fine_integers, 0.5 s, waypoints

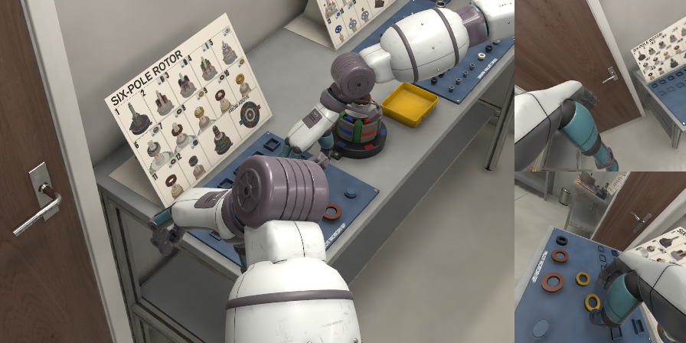R 714 -210 55, 0 0 -100, 54 84 0, 54, tips 21 21 153, 34 95 155, 9 95 154. L 585 357 437, 0 0 -100, -100 0 0, 119, tips 21 14 152, 30 -130 154, 6 -130 154. Camera 219 851 1242, 36 -60 -72, -86 -51 0
71399,-20968,5548,-8805,-30125,15,5354,2131,2118,15319,3370,9498,15465,926,9525,15432,58526,35660,43699,22215,-22210,-3,11900,2140,1351,15194,2992,-12961,15359,577,-13014,15447

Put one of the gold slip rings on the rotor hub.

71419,-21094,3028,-8803,-30128,20,4903,2130,2418,15319,3370,9148,15465,926,9175,15432,58546,35670,43692,22217,-22213,-12,11900,2136,1350,15194,2992,-12958,15361,576,-13008,15449
